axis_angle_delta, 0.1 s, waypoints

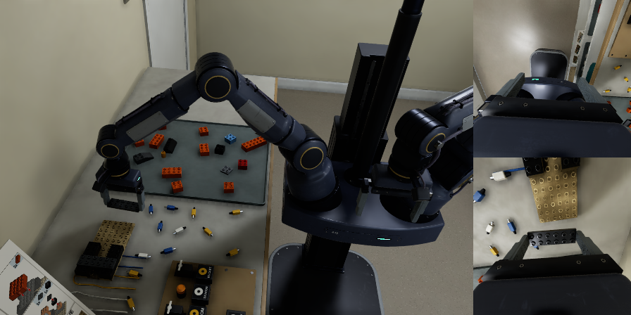R 200 -691 71, 0 0 -100, -6 -100 0, 95. L 308 -21 264, 0 0 -100, 0 -100 0, 110. Base. Camera 945 -304 906, -77 -7 -64, -12 99 4

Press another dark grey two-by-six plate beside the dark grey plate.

right position: 9.5 -1.4 -0.2; rotation: -0.24 -0.28 0.93 0.8; gripper: 8.5
left position: -0.1 0.0 0.0; rotation: -0.78 -0.62 0.09 0.1
base: 0.0 0.1 0.0
